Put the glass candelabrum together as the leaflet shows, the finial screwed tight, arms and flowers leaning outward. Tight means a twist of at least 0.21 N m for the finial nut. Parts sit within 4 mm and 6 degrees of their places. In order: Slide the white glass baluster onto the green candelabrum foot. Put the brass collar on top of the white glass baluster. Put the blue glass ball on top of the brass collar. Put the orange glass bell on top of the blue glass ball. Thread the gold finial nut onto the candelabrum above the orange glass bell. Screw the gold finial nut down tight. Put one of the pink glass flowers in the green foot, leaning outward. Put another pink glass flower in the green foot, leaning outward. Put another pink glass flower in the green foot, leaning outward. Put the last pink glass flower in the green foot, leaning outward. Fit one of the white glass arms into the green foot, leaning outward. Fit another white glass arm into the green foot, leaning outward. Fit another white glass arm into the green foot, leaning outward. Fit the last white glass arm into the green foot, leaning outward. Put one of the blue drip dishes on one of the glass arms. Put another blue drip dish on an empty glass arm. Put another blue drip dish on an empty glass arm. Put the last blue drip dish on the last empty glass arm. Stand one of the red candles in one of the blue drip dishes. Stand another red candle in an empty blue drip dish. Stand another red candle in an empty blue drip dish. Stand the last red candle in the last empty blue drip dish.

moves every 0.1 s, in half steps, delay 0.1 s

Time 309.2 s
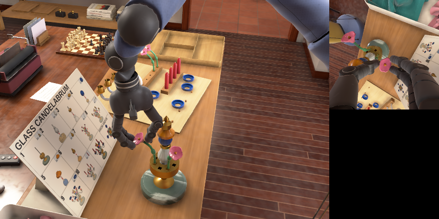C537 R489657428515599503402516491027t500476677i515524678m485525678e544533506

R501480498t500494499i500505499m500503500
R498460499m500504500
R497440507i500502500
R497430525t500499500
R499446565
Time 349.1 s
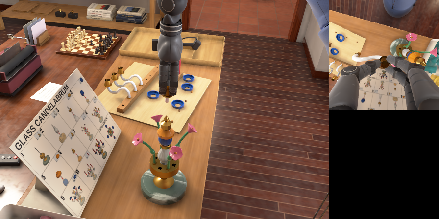C537 R511636461500600500503500400012t500480676i515515677m485514677e587519538

R580456403499440497500e504474471
R578460402499438497500e490486478
R577468399497438497500e472504485
R573490399497436497500e463502474
R567520401497432497500
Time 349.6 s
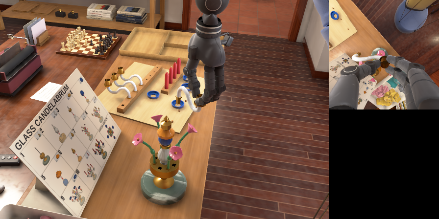C537 R532625435500600501558500419012t500480676i515515677m485514677e587511529

R547558421497442497500
R520592447496458498500
R498600475496474498500
R487592494496486498500
R485574504e431566517
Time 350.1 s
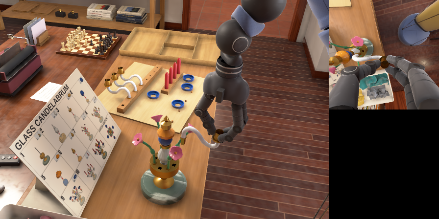C537 R542643418501600501589499453012t500480676i515515677m485514677e573511514

R487558505e435574527
R489542504497500501500e458550516
R495526502
R501510498
hold
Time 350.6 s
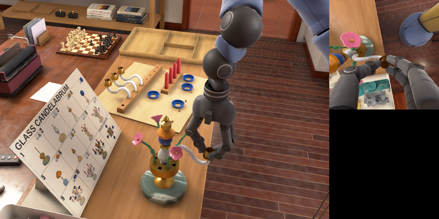C537 R538658419502600499590498456012t500480676i515515677m485514677e560523516

R503498499
hold
hold
hold
hold
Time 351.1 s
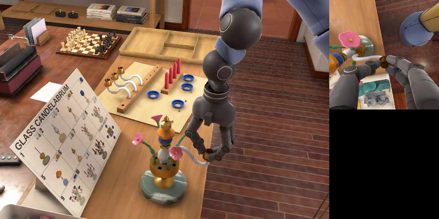C537 R538659419502600499590498456012t500480676i515515677m485514677e559523516

hold
hold
R503498499
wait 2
R503498499
R501500498502500501500
R502504496504498502500
R502506496505498503500
R501508498
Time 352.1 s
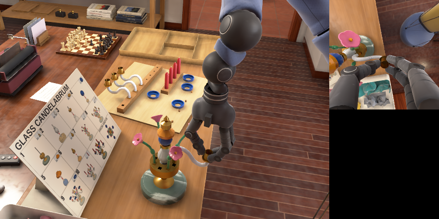C537 R537660419502600500590499456012t500480676i515515677m485514677e558522514

R501506498
R503504499500500500500
R503502499
R503502499
R503502499
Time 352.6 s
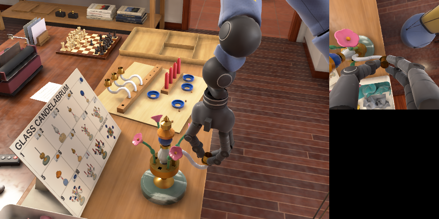C537 R537662419501600502590500457012t500480676i515515677m485514677e557522511

R503504499
R503506499
R503496499
hold
R502496501
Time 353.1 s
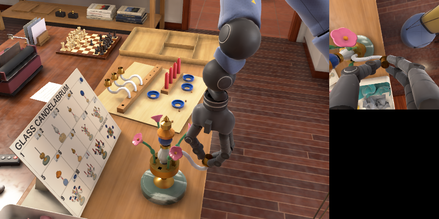C537 R537663419501600502590500457012t500481676i515516678m485515677e556523511

hold
hold
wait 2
R502498501501500498500
R502500501499500497500
R500502500
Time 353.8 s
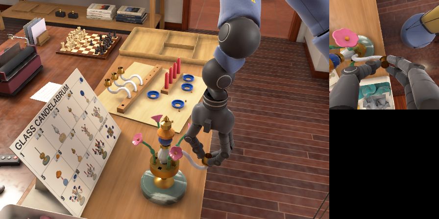C537 R537663419502600502590499457012t500481676i515516678m485515677e556523511

R500506500
R503496499t500510496i500488496
hold
R500496500
hold
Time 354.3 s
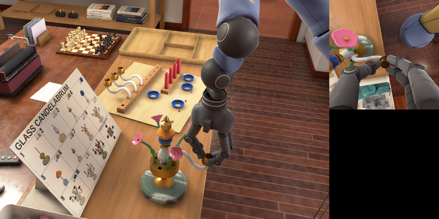C537 R537663419503600501590498457012t500481676i515516678m485515677e556523512

hold
hold
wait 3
R503498499
R503502499
R503506497502500501500
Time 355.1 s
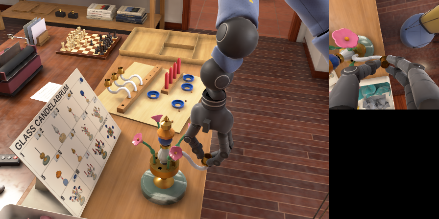C537 R537664419503600501590498457012t500481676i515515678m485514677e556523512

R503508497
R503508499
R503508499
R503506499
R503506499
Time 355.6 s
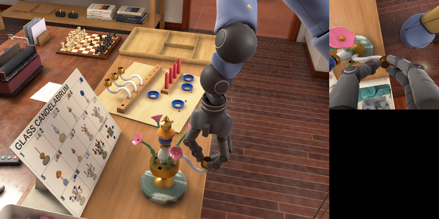C537 R537667419503600502590499457012t500481676i515515678m485514677e554524510

R503504499
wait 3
R503498499t500506498i500494498m500496499
R503498499500502500500t500499500i500499500m500499500
Rt500498500i500501500m500501500
Rt500497500i500503500m500503500
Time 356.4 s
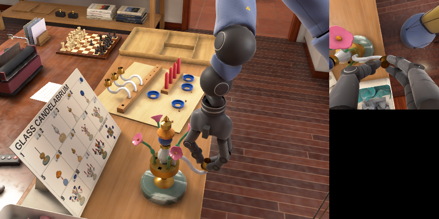C537 R537668419503600502590498456013t500480676i515516678m485515678e554525510

Rt500497500i500503500m500503500
Rt500498500
Rt500501500m500502500
Ri500501499m500501499
R503494499t500499500i500504499m500505499
R503480499t500497500m500505500
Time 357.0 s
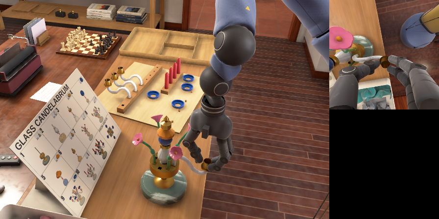C537 R537668419503600502590498456020t500478676i515520678m485519678e554525510

R501462498500502500500i500504500
R502438501500514500500t500498500m500502501
R501420507502528501500
R494414522502546501500
R489416539502560501500
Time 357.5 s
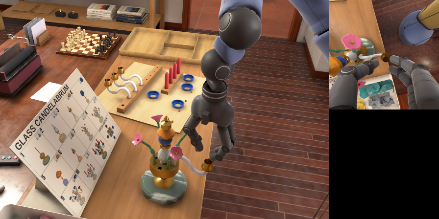C537 R537655420503600502584499446027t500475676i515524678m485524678e561520514

R480434563502566501500e546516572
R471456583502568501500e538532579
R464482602502566501500e532546583
R461500610504564502500
R460516611504560502500e530548569
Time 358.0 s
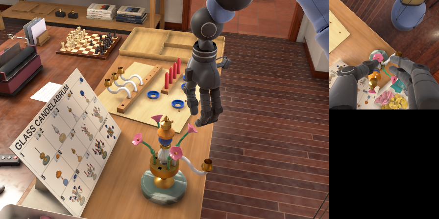C537 R529641439502600500538499408028t500474676i515524678m485524678e574525535

R459522609504556502500e547508541
R458524611504556502500e552490526
R455522612505558503500e543494522
R451524612504558502500e532498517
R445524611504558502500e518514524
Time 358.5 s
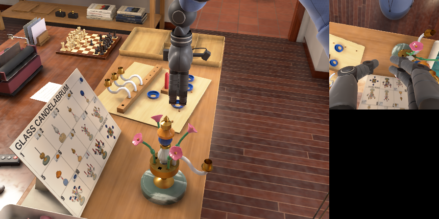C537 R516646469502600500483500401028t500474676i515524678m485524678e586530548

R443526610504556502500e505532528
R439526609504556502500
R437524608504558502500
R437524603504558502500e484532515
R432526601505558504500e480502491
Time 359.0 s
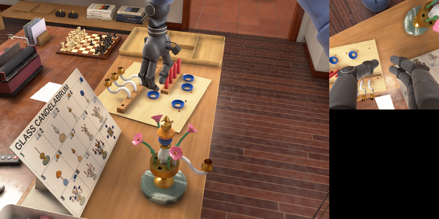C537 R499654499503600499434501425028t500474676i515524678m485524678e588537555

R428526599505558504500e470502484
R427522596504556502500e460526495
R424524597503556503500e453544501
R420526597503558503500e448546498
R420524593503556503500e441546490
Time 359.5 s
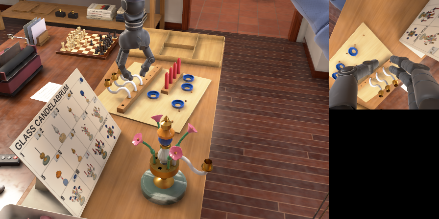C537 R478661526502600499404501471028t500474676i515524678m485524678e580542554

R426524585503552503500e439546485
R432524577503548503500
R437526570503544503500
R442530564502540501500
R453534553502534501500
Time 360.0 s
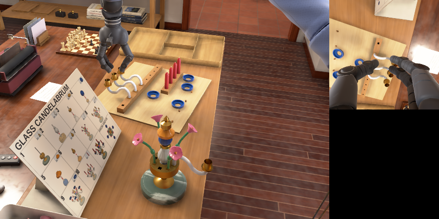C537 R457668548501600499402501519028t500474676i515524678m485524678e565553549

R466534540503524503500
R481528527503516503500
R492520512
R498510504501502503500
hold
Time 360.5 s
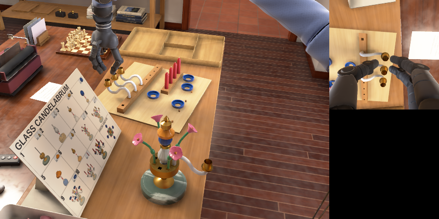C537 R448677558501600500408501539028t500474676i515524678m485524678e556561545

hold
R504498500
hold
hold
hold
